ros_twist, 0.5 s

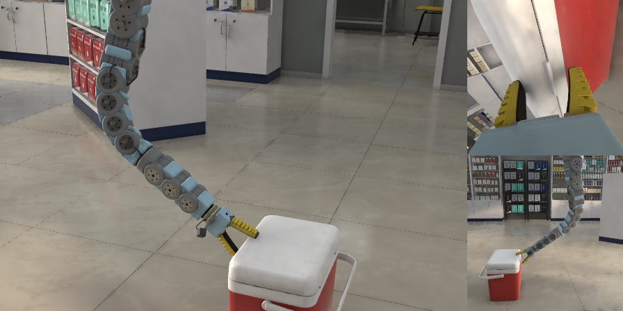R 535 -101 304, 82 0 -58, -58 0 -82, 77. Base. Camera 1057 -1634 1166, -33 88 -33, 94 35 2

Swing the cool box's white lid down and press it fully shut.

twist: {linear: {x: -0.043, y: 0.000, z: 0.073}, angular: {x: -0.01, y: 0.00, z: 0.00}}
gripper: {position: 0.092}
cmd_vel: {linear: {x: 0.000, y: 0.000}, angular: {z: 0.000}}
